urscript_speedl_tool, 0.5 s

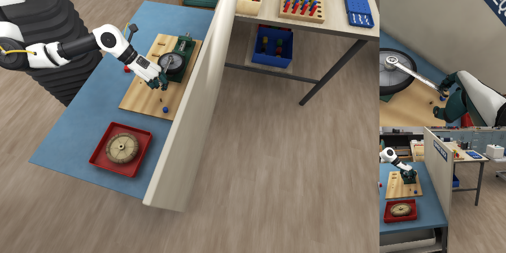R -143 541 464, 6 100 -2, 94 -6 -35, 44, tips 15 15 124, 23 73 125, 6 76 125, -10 40 66, -21 39 60. Base. Camera 647, -2 89 45, 100 2 0

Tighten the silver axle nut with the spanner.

speedl(in_tool([0.092, 0.016, -0.009, 0.01, 0.13, -0.23]), a=5)
rq_move(130)
set_thumb([0.000, 0.000, 0.000])
set_index([0.002, 0.009, -0.001])
set_middle([0.000, 0.000, 0.000])
set_ring([0.000, 0.000, 0.000])
set_little([0.000, 0.000, 0.000])
set_base([0.000, 0.000, 0.000])
